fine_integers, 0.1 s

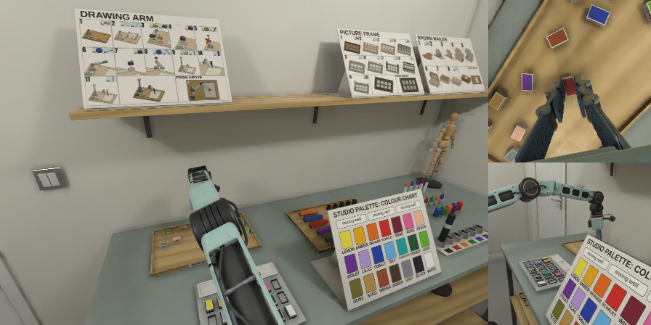R 759 7 44, 13 -10 -99, -60 -80 0, 18. Base. Camera 8 105 666, 87 -30 -39, -33 -95 0
75923,668,4421,29248,-9681,2340,1789,0,0,0

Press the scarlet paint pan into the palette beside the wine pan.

73420,153,6822,29573,-8796,2366,836,-2,0,0
